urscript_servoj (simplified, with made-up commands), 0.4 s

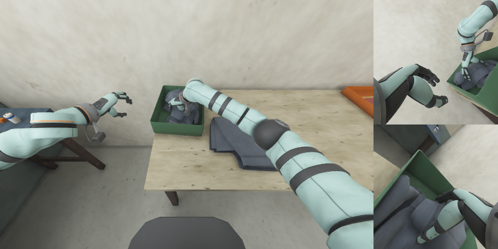R joints 78 20 -53 63 80 -68 6, 630 44 866, 15 -8 -99, 47 88 0, 81, tips 13 -11 103, 18 89 104, 4 90 106. L joints 29 79 -18 133 44 -45 65, 514 226 1001, 53 -23 -82, -75 34 -57, 35, tips 12 -15 104, 18 -63 105, 3 -63 106. Torso joints 201. Base. Head 0 40. Camera 168 1 1320, 64 0 -77, 0 -100 0
right: servoj([1.3596, 0.3492, -0.9186, 1.1042, 1.3893, -1.1837, 0.1038])
right: rq_move(0)
right: set_thumb([0.013, -0.011, 0.103])
right: set_index([0.018, 0.089, 0.104])
right: set_middle([0.004, 0.090, 0.106])
left: servoj([0.5081, 1.3764, -0.3200, 2.3135, 0.7635, -0.7790, 1.1274])
left: rq_move(143)
left: set_thumb([0.012, -0.015, 0.104])
left: set_index([0.018, -0.063, 0.105])
left: set_middle([0.003, -0.063, 0.106])
set_torso([0.201])
set_base([0.000, 0.000, 0.0000])
set_head([-0.0002, 0.6988])

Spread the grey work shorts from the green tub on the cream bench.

right: servoj([1.3555, 0.3489, -0.9194, 1.1034, 1.3858, -1.1793, 0.1001])
right: set_thumb([0.013, -0.007, 0.104])
right: set_index([0.018, 0.087, 0.105])
right: set_middle([0.004, 0.089, 0.106])
left: set_thumb([0.013, -0.015, 0.104])
